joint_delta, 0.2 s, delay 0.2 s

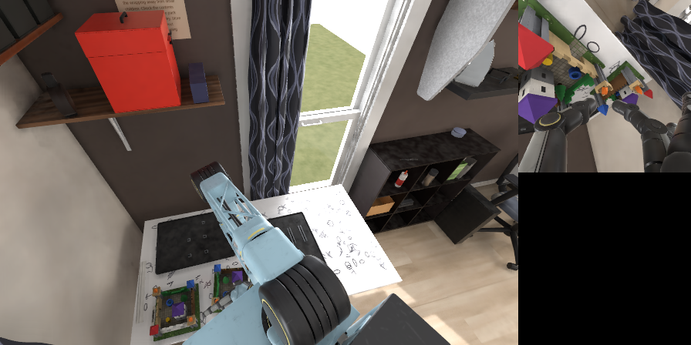R joints 6 98 -7 133 -37 -85 -90, 349 71 159, 48 49 -73, -32 87 37, 25, tips 0 -26 176, 30 125 157, 0 23 178, -30 120 161. Torso joints 864. Base. Camera 4 154 1307, 55 -43 -72, -62 -79 0

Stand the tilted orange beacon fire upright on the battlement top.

R498512507487509503499501t500500500i500500500m500501500r500505496 B500500500
